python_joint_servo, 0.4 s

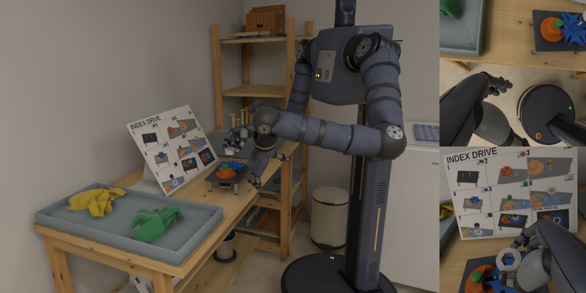R joints 7 11 -48 117 -34 -82 115, 486 -35 982, 58 43 -69, 61 -79 1, 23, tips 15 20 124, 15 72 125, 6 44 63, -10 42 56, -22 42 51. L joints 25 45 -20 96 78 -101 25, 425 265 999, -68 -35 -64, -73 27 63, 96, tips 15 12 123, 21 -106 124, 4 -106 125, -13 -107 122, -28 -104 102. Torso joints 826. Base. Camera 749 1161 1375, -17 -94 -30, -98 19 -5
right.servo_j([0.125, 0.199, -0.841, 2.044, -0.601, -1.426, 2.013])
right.gripper.move(0.023)
right.move_thumb(0.015, 0.020, 0.124)
right.move_index(0.015, 0.072, 0.125)
right.move_middle(0.006, 0.044, 0.063)
right.move_ring(-0.010, 0.042, 0.056)
right.move_little(-0.022, 0.042, 0.051)
left.servo_j([0.438, 0.790, -0.342, 1.670, 1.359, -1.755, 0.443])
left.gripper.move(0.096)
left.move_thumb(0.015, 0.012, 0.123)
left.move_index(0.021, -0.106, 0.124)
left.move_middle(0.004, -0.106, 0.125)
left.move_ring(-0.013, -0.107, 0.122)
left.move_little(-0.028, -0.104, 0.102)
torso.move(0.826)
base.move(0.000, 0.000, 0.000)

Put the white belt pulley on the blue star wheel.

right.servo_j([0.161, 0.206, -0.884, 2.014, -0.584, -1.438, 2.052])
right.gripper.move(0.008)
right.move_thumb(0.016, 0.034, 0.121)
right.move_index(0.017, 0.057, 0.122)
right.move_little(-0.021, 0.041, 0.052)
left.servo_j([0.438, 0.790, -0.341, 1.671, 1.360, -1.756, 0.444])
